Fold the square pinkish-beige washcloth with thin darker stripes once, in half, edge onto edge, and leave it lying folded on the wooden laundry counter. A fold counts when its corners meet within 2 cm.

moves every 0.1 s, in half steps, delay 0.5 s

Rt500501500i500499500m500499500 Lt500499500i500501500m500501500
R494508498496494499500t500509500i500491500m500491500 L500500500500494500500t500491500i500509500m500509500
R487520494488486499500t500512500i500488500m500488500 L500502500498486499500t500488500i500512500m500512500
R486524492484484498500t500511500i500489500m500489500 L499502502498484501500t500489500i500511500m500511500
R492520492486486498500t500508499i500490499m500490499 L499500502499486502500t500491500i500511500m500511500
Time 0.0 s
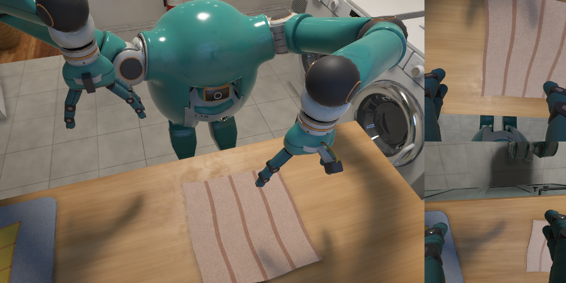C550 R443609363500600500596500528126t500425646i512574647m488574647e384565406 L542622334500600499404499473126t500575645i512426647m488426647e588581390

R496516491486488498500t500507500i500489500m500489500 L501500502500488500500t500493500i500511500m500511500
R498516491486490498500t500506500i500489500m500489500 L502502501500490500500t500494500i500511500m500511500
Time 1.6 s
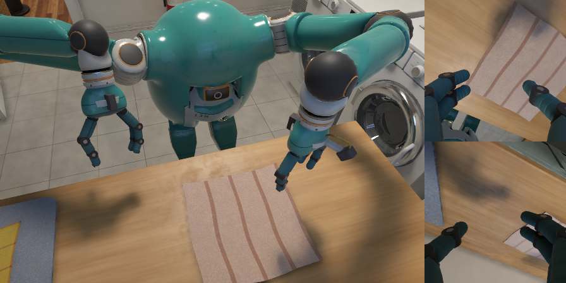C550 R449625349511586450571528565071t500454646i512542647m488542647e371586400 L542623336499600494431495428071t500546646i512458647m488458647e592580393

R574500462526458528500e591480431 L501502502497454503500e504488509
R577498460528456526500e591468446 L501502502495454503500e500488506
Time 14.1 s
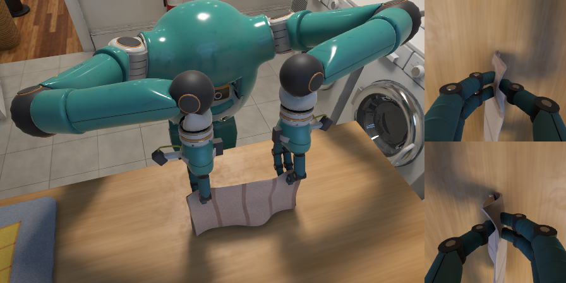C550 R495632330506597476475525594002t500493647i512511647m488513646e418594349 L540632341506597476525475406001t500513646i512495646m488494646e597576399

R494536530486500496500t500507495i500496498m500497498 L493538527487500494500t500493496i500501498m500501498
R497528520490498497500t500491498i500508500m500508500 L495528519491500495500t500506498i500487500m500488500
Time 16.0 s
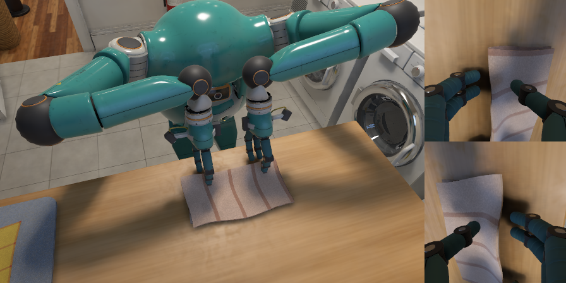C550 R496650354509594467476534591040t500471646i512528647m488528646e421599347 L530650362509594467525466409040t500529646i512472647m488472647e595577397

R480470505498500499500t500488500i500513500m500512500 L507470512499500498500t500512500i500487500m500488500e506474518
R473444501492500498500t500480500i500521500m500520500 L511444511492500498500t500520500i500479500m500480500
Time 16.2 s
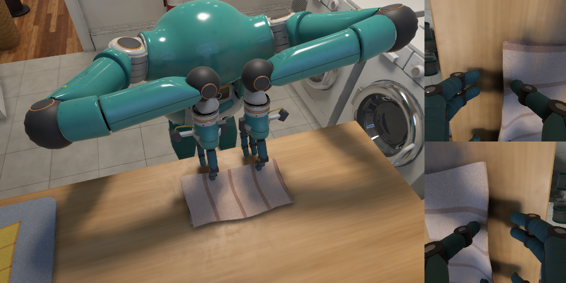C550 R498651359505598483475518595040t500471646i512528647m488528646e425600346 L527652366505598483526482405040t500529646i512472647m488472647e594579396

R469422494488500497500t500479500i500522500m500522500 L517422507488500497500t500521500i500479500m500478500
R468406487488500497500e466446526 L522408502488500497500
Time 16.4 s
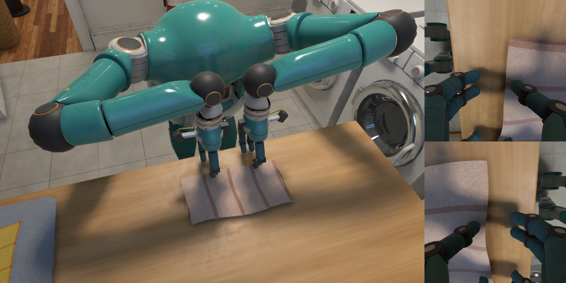C550 R498652362501600495474505597040t500471646i512528647m488528646e425601345 L526653369501600495526495404040t500529646i512472647m488472647e595581394

R469404485490500497500 L521404499490500497500
R473414485490500497500m500503500 L519414499493500496500m500497500
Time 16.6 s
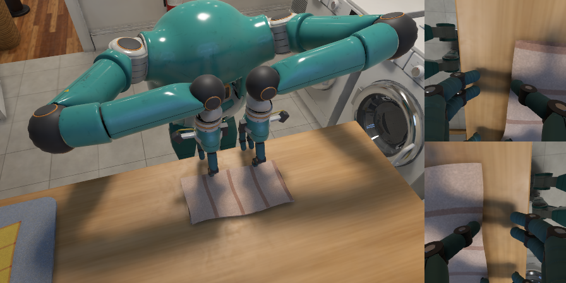C550 R497652363500600499474501597041t500470646i512528647m488529646e424602345 L526652370500600498526498404041t500530646i512471647m488471647e595581395

R484450490 L513450499495500497500
R495484497t500499500 L505482497i500499500
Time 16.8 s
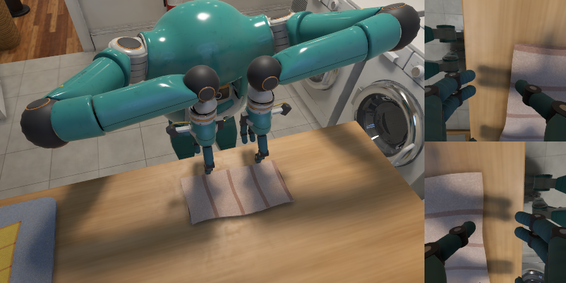C550 R494646363501600496474504597060t500461646i512538647m488537647e421598347 L527646371501600495526495404060t500539646i512462647m488462647e596577398

L501500498
hold
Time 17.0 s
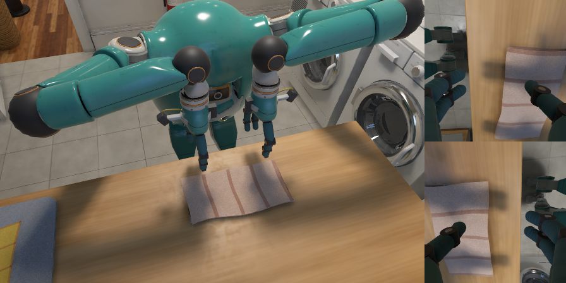C550 R490635362503600491474509596084t500449646i512550647m488550647e417592350 L529636372502600491526491404084t500551646i512450647m488450647e598573403

hold
hold
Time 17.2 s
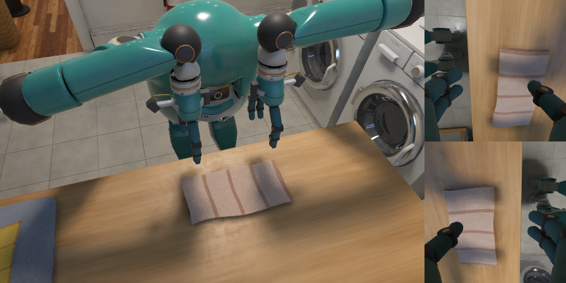C550 R487626360504599487475513596089t500447646i512553647m488553647e414588352 L532626372503599488526487404089t500553646i512448647m488447647e599570406

hold
hold
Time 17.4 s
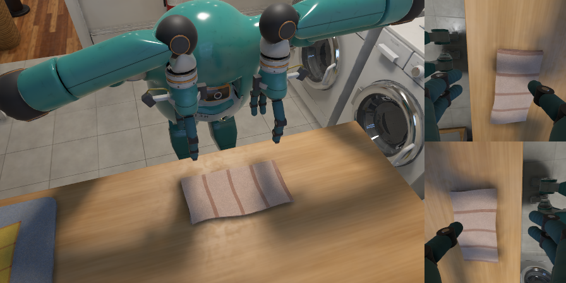C550 R487624360504599487474514596089t500447646i512553647m488553647e414587353 L532624371504599486526486404089t500554646i512448647m488447647e599569407

hold
hold
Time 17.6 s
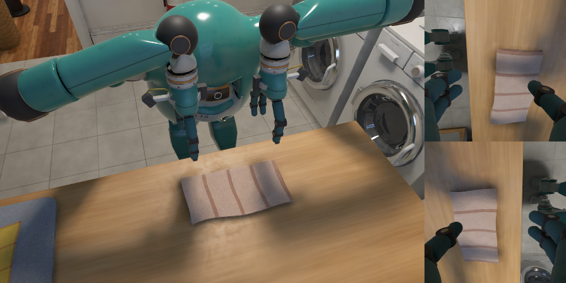C550 R487624360504599487474514596090t500446646i512553647m488553647e414587353 L532624371504599487526486404089t500554646i512448647m488447647e599569407

hold
hold
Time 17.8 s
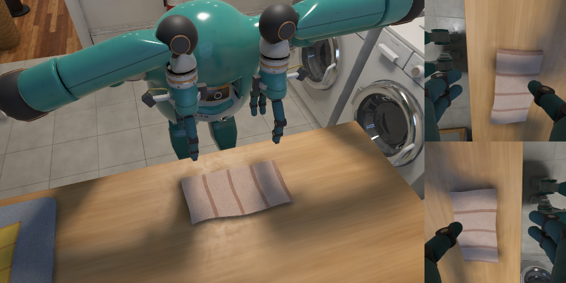C550 R487624360504599487475514596090t500446646i512553647m488553647e414587353 L532624371504599486526486404089t500554646i512447647m488447647e599569407

hold
hold
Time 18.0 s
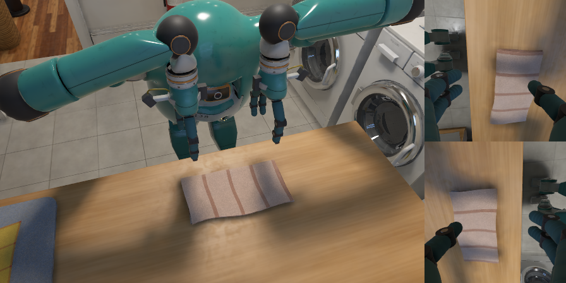C550 R487624360504599487475514596090t500446646i512553647m488553647e414587353 L532624371504599487526486404089t500554646i512447647m488447647e599569407

hold
hold
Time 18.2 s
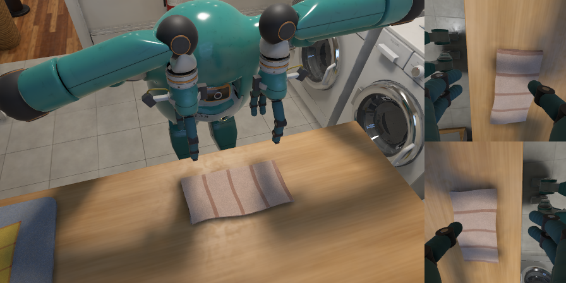C550 R487624360504599487475514596090t500446646i512553647m488553647e414587353 L532624371504599487526486404089t500554646i512447647m488447647e599569407

hold
hold
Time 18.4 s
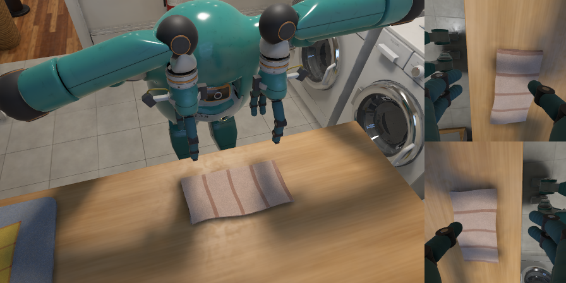C550 R487624360504599487475514596090t500446646i512553647m488553647e414587353 L532624371504599487526486404089t500554646i512447647m488447647e599569407

done
